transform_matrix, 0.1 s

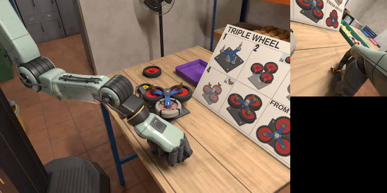R 575 -392 843, 6 -5 -100, 79 -60 7, 10, tips 22 35 129, 24 74 130, 8 53 81, -14 50 72. Camera 476 -818 1377, 8 82 -57, 98 -16 -9
matrix: 0.607 0.793 0.056 0.575 0.795 -0.605 -0.046 -0.392 -0.003 0.073 -0.997 0.843; gripper: 0.010; thumb: 0.022 0.035 0.129; index: 0.024 0.074 0.130; middle: 0.008 0.053 0.081; ring: -0.014 0.050 0.072

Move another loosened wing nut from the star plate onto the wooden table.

gripper: 0.012; thumb: 0.022 0.033 0.129; index: 0.024 0.077 0.130; middle: 0.008 0.053 0.088; ring: -0.014 0.049 0.078
